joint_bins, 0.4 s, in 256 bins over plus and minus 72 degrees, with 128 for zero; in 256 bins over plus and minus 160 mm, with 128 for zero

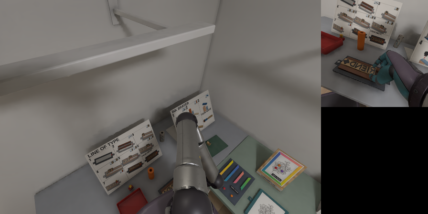R joints 32 96 -33 110 -69 -93 19, 256 -131 44, 8 45 -89, 96 19 19, 12, tips 14 28 124, 15 65 125, 7 45 63, -11 43 56, -22 42 51. Torso joints 884. Base. Camera 16 115 975, 65 -32 -69, -44 -90 0

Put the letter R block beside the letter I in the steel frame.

117 123 127 130 130 144 143 0 128 128 128 128 128 128 128 128 128 128 128 128 128 128 128 128 128 128 128
